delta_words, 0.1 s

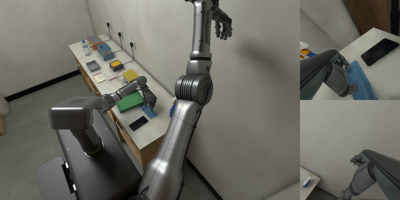R 258 411 731, 0 100 0, 83 0 56, 114, tips 18 -13 147, 25 124 148, 5 125 149, -15 125 145, -33 123 122. L -45 1137 932, 0 100 -1, -59 1 80, 35, tips 18 -19 148, 18 -93 149, 8 -52 88, -12 -48 78, -25 -47 71. Camera 2038, -2 74 67, 100 3 0

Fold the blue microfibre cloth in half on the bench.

R right 0t500500500 L left 2 down 30 near 1 tipaway 0 open 1t500500500i500500500m500500500r500500499l501500499
